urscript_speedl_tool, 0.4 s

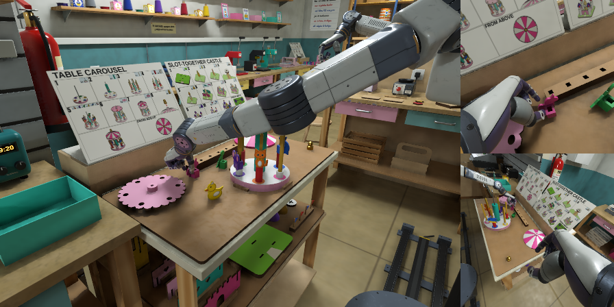R 439 109 1281, 0 92 -38, -100 -1 -2, 21, tips 15 22 124, 15 72 125, 6 43 74, -10 41 66, -21 39 59. L -149 428 868, 20 94 29, 78 2 -63, 11, tips 15 -29 124, 15 -65 125, 6 -44 74, -10 -40 66, -21 -39 59. Base. Camera 471, 0 39 92, 100 0 0

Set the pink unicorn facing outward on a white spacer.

speedl(in_tool([0.000, 0.000, 0.000, 0.00, 0.00, 0.00]), a=5) # right
rq_move(199) # right
set_thumb([0.000, 0.000, 0.000]) # right
set_index([0.000, 0.000, 0.000]) # right
set_middle([0.000, 0.000, 0.000]) # right
set_ring([0.000, 0.000, 0.000]) # right
set_little([0.000, 0.000, 0.000]) # right
speedl(in_tool([0.002, 0.000, 0.003, 0.00, 0.00, 0.00]), a=5) # left
rq_move(238) # left
set_thumb([0.000, -0.016, 0.000]) # left
set_index([0.001, 0.012, 0.000]) # left
set_middle([0.000, 0.000, 0.000]) # left
set_ring([0.000, 0.000, 0.000]) # left
set_little([0.000, 0.000, 0.000]) # left
set_base([0.000, 0.000, 0.000])
